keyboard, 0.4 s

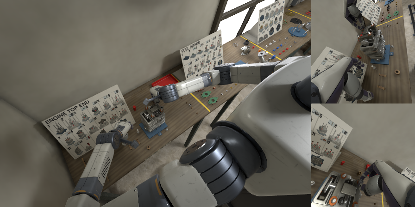R -5 721 477, -1 100 0, -43 -1 90, 2, tips 15 35 124, 16 58 125, 7 45 62, -10 43 56, -22 42 51. L -151 780 296, 0 100 0, -22 0 -98, 81, tips 15 2 124, 24 -95 125, 6 -95 125, -10 -40 66, -21 -39 59. Base. Camera 950, 0 84 54, 100 0 0

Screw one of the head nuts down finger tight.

R> z2 thumb -4 -16 5 index -2 13 4
